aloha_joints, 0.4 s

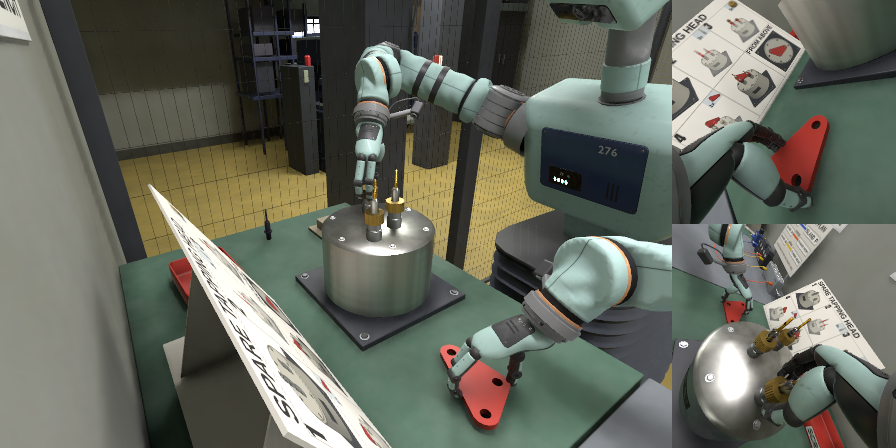R joints 118 81 -88 117 115 -60 35, 516 -152 185, 0 -2 -100, 71 70 -2, 36, tips 13 15 104, 18 64 105, 3 64 105. L joints 90 73 -84 122 67 -61 83, 526 159 17, -1 -3 -100, -94 34 0, 64, tips 12 -3 105, 18 -79 105, 4 -80 106. Torso joints 144. Base. Camera 848 386 429, -39 -81 -44, -89 45 -3
[1.566, 1.275, -1.466, 2.136, 1.171, -1.056, 1.449, 0.79, 0.012, -0.003, 0.105, 0.018, -0.079, 0.105, 0.004, -0.080, 0.106, 2.068, 1.420, -1.540, 2.048, 2.009, -1.042, 0.610, 0.45, 0.013, 0.015, 0.104, 0.018, 0.064, 0.105, 0.003, 0.064, 0.105, 0.144, 0.000, 0.000, 0.000]

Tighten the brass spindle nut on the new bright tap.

[1.568, 1.277, -1.466, 2.138, 1.173, -1.057, 1.450, 0.60, 0.014, -0.036, 0.100, 0.017, -0.057, 0.105, 0.003, -0.068, 0.105, 1.865, 1.252, -1.329, 1.653, 2.766, -1.478, -0.549, 0.44, 0.013, 0.016, 0.104, 0.018, 0.064, 0.105, 0.004, 0.063, 0.105, 0.144, 0.000, 0.000, 0.000]
